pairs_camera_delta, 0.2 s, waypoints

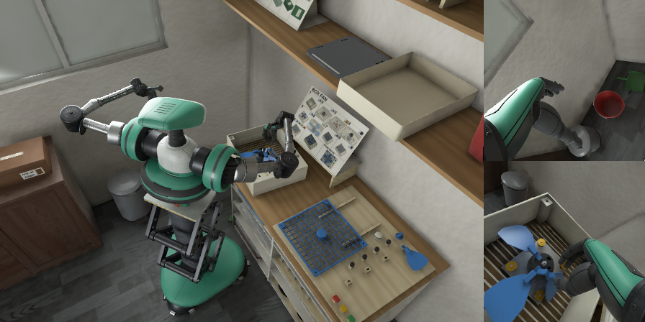R 156 -113 1922, 2 80 60, -62 -46 63, 26, tips 15 26 125, 24 67 125, 6 67 125, -10 40 66, -22 39 60. L -485 -309 1862, 0 67 75, -1 75 -67, 96, tips 15 12 123, 21 -106 124, 4 -106 125, -13 -107 122, -28 -104 102. Base. Camera 2271, -1 -67 -74

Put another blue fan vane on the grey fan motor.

R: position x=+2 y=+1 z=+7 rotation rx=-5.8 ry=-3.4 rz=+0.4 grip=-1 thumb thumb_x=+0 thumb_y=-1 thumb_z=+0 index index_x=+0 index_y=+0 index_z=+0 middle middle_x=+0 middle_y=+0 middle_z=+0 ring ring_x=+0 ring_y=+0 ring_z=+0 little little_x=+0 little_y=+0 little_z=+0 | L: position x=+0 y=+0 z=+0 | base forward=+0 left=+0 turn_left=+0.0
